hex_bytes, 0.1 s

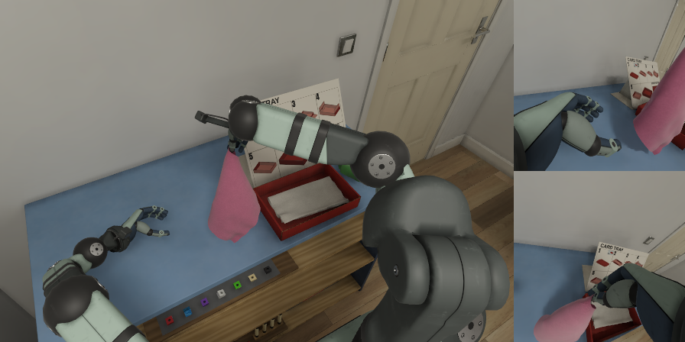R -61 553 633, -32 95 1, 24 7 97, 0, tips 9 39 104, 18 41 105, 4 59 105, -11 46 102. L -249 752 552, 83 50 25, 26 4 -96, 52, tips 12 -7 104, 17 -72 105, 3 -72 105, -11 -72 102. Base. Camera 911, 0 71 71, 100 0 0

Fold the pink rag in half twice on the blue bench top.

7F98067E98148498BFFFF800800800800800800800800800800800800800800800800800800582800800800800800800800800800800800800800800800
